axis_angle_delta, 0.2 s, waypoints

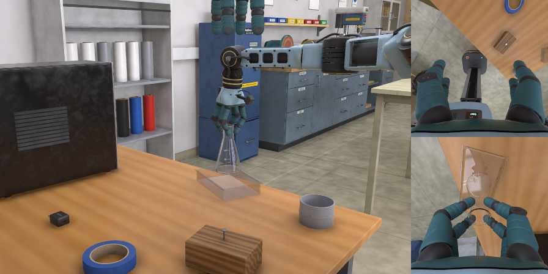R 388 -714 193, 6 -9 -99, 83 55 -1, 13, tips 19 -15 130, 19 15 130, -19 15 130, -19 -15 131. L 469 -83 491, 0 0 -100, 0 -100 0, 112, tips 19 66 131, 19 -66 131, -19 -66 131, -19 66 131. Camera 556 490 480, -8 -97 -25, -100 8 0

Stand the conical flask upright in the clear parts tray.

right position: 0.0 0.0 -2.8; gripper: 0.0; thumb: 0.0 0.2 0.0; index: 0.0 -0.5 -0.1; middle: 0.0 -0.6 -0.2; ring: 0.0 0.6 -0.2
left position: 0.0 0.0 0.0
